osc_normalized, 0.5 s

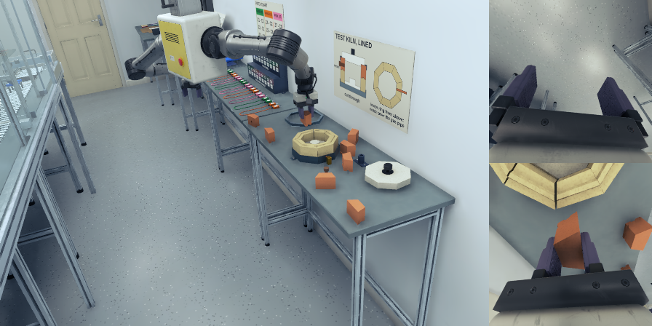R 286 -446 977, 0 0 -100, -94 35 0, 32. L 170 522 882, 0 0 -100, 50 -87 0, 94. Base. Camera -732 -1691 1636, 42 77 -48, 84 -53 -12

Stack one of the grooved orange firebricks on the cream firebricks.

[-0.107, -0.141, 0.073, 0.002, 0.001, 0.217, 0.52, 0.000, 0.000, 0.000, 0.000, 0.000, 0.000, -1.00, 0.000, 0.000, 0.000]
